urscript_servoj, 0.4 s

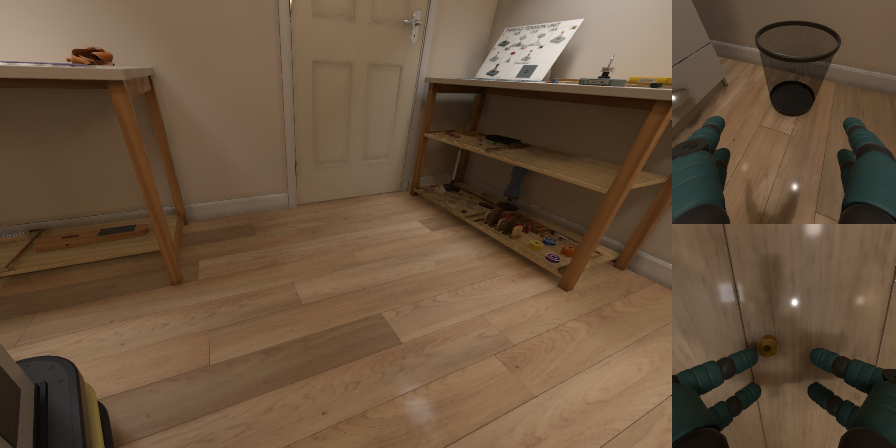R joints 34 12 -45 59 -148 79 142, 500 -145 15, -1 0 -100, 39 92 0, 43, tips 19 -29 113, 19 30 114, -19 30 114, -19 -30 114. L joints 71 69 -86 132 -159 66 -10, 530 222 333, 82 0 -57, 0 -100 0, 112, tips 19 66 131, 19 -66 131, -19 -66 131, -19 66 131. Torso joints 46. Base. Camera -350 469 775, -60 -64 -48, -74 67 3
servoj([0.5886, 0.2170, -0.7869, 1.0234, -2.5795, 1.3750, 2.4856]) # right
rq_move(157) # right
set_thumb([0.019, -0.029, 0.113]) # right
set_index([0.019, 0.030, 0.114]) # right
set_middle([-0.019, 0.030, 0.114]) # right
set_ring([-0.019, -0.030, 0.114]) # right
servoj([1.2435, 1.1961, -1.5078, 2.3069, -2.7771, 1.1491, -0.1811]) # left
rq_move(0) # left
set_thumb([0.019, 0.066, 0.131]) # left
set_index([0.019, -0.066, 0.131]) # left
set_middle([-0.019, -0.066, 0.131]) # left
set_ring([-0.019, 0.066, 0.131]) # left
set_torso([0.046])
set_base([0.000, 0.000, 0.0000])

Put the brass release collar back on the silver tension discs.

servoj([0.5633, 0.2469, -0.7822, 1.0421, -2.5730, 1.3587, 2.4739]) # right
rq_move(177) # right
set_thumb([0.019, -0.025, 0.110]) # right
set_index([0.019, 0.025, 0.110]) # right
set_middle([-0.019, 0.025, 0.110]) # right
set_ring([-0.019, -0.025, 0.110]) # right
